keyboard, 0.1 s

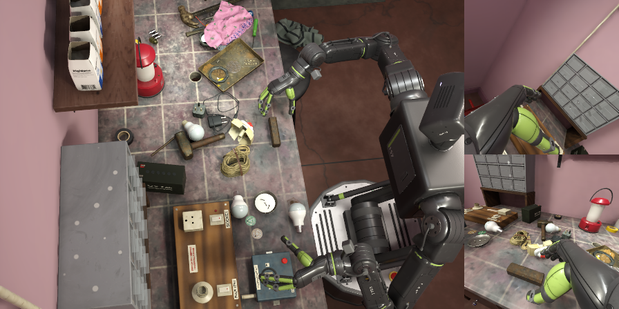R 194 1588 912, -3 83 -55, -99 -12 -12, 80, tips 15 0 125, 20 96 127, 4 95 125, -12 96 122, -28 97 106. L 144 1379 351, -83 24 50, 51 -3 86, 96, tips 15 12 123, 21 -106 124, 4 -106 125, -13 -107 122, -28 -104 102. Camera 2425, 2 90 43, 100 -2 0

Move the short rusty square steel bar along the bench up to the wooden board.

R> a1 f5 s7 i1 x6 thumb 0 2 0 index 0 -6 0 middle 0 -3 0 ring 0 -3 0 little 1 -2 1
